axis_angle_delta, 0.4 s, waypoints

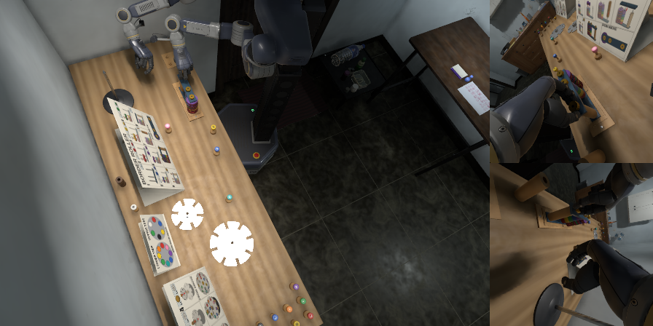R 583 -8 134, 25 44 -86, -86 50 0, 32, tips 15 23 124, 24 70 125, 6 71 126, -10 40 66, -22 39 60. L 398 22 139, 0 0 -100, 31 -95 0, 20, tips 15 -30 125, 24 -64 126, 6 -65 125, -10 -40 66, -21 -39 59. Base. Camera 304 948 1393, -14 -34 -93, -99 6 13

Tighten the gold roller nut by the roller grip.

right position: 0.0 0.0 0.0; gripper: 3.2; thumb: 0.0 0.0 0.0; middle: 0.0 0.0 0.0; little: 0.0 0.0 0.0
left position: 0.0 0.0 0.0; rotation: 0.00 0.01 -1.00 13.7; gripper: 0.3; thumb: 0.1 -1.3 -0.4; index: -0.1 0.6 -0.2; middle: 0.0 0.6 -0.2; ring: 0.0 0.0 -0.3; little: 0.0 0.0 -0.2
base: 0.0 0.0 0.0
